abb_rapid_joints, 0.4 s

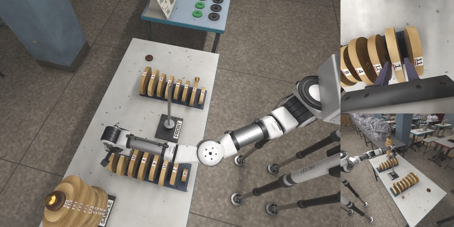R joints -42 75 71 45 -66 -92 90, 884 241 125, 0 0 -100, 100 0 0, 36. Torso joints 673. Base. Camera 604 469 1057, 12 -47 -88, -97 -25 1
MoveAbsJ [-41.8,74.8,70.8,44.8,-65.8,-92.2,89.8], vmax, fine, tool0;
g_MoveTo 35.8;
Set_torso [672.5];
Set_base [0.0,0.0,0.0];

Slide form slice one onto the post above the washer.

MoveAbsJ [-41.7,74.6,70.8,44.5,-65.6,-91.8,90.0], vmax, fine, tool0;
g_MoveTo 0.0;
Set_base [-0.1,-0.2,0.0];
